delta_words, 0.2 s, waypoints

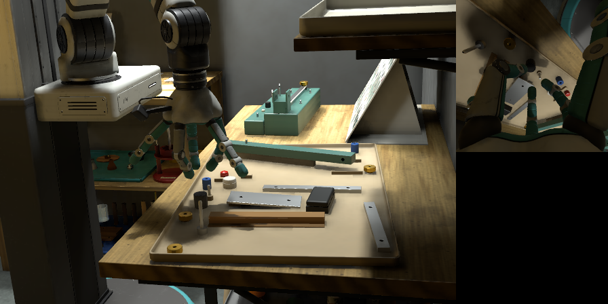R -79 355 1110, 0 100 1, 46 -1 89, 37, tips 0 -26 146, 113 -37 129, 15 21 147, -16 21 146, -113 -36 130. Base. Camera 438, -2 29 96, 100 6 0

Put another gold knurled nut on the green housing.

R left 16 down 15 near 50 tipnear 1 ccw 2 open 1t500500500i500500500m500500500r500500500l500500500 B500500500
